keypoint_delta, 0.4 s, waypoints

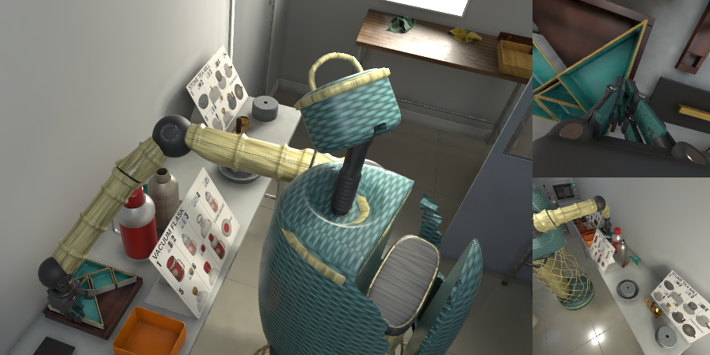R -467 1319 733, 1 100 3, -31 4 -95, 3. Base. Camera 1388, 6 69 72, 100 -9 0

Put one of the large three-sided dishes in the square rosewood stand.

R499510500498499493501499502 B500500500
